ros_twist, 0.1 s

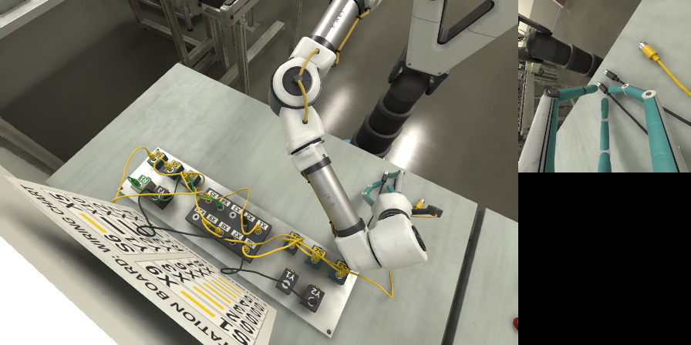R 345 35 28, -79 -1 -62, 62 1 -79, 22, tips 0 -22 200, 13 7 200, -14 8 200. Base. Camera 771 -139 688, -40 -22 -89, -46 89 -2

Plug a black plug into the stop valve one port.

twist: {linear: {x: -0.017, y: 0.003, z: -0.023}, angular: {x: 0.00, y: 0.00, z: 0.00}}
gripper: {position: 0.022}
thumb: {thumb_x: 0.000, thumb_y: 0.000, thumb_z: 0.000}
index: {index_x: 0.000, index_y: 0.000, index_z: 0.000}
middle: {middle_x: 0.000, middle_y: 0.000, middle_z: 0.000}
cmd_vel: {linear: {x: 0.000, y: 0.000}, angular: {z: 0.00}}
